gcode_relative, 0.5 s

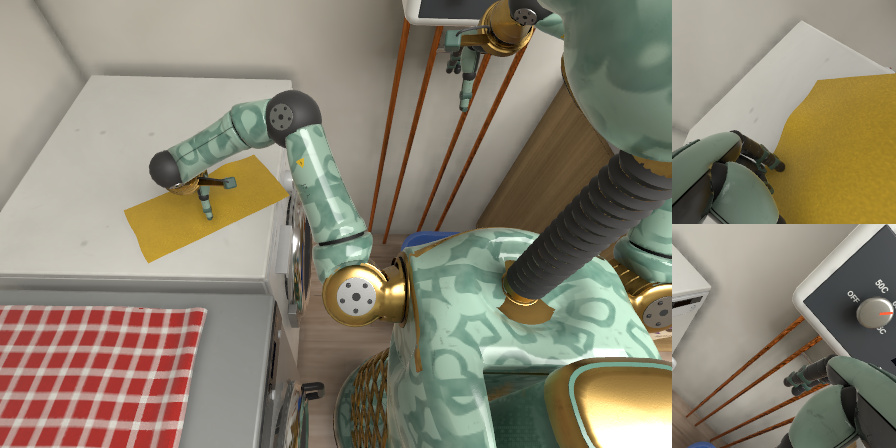R 395 17 1092, 0 0 -100, 100 0 0, 81, tips 13 -10 103, 18 89 104, 3 90 105. L 333 475 864, -3 -1 -100, -96 -29 3, 57, tips 13 11 103, 13 -80 106, 5 -37 62. Camera -115 217 1439, 56 -1 -83, 1 -100 2

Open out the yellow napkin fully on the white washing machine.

T1 G91 G1 X0.3 Y0.1 Z-0.1
T2 G91 G1 X-1.1 Y0.8 Z-1.2 A0.6 B-2.1 C-1.9 S57.8
T2 M100 (index) 0.7 -1.2 -0.7
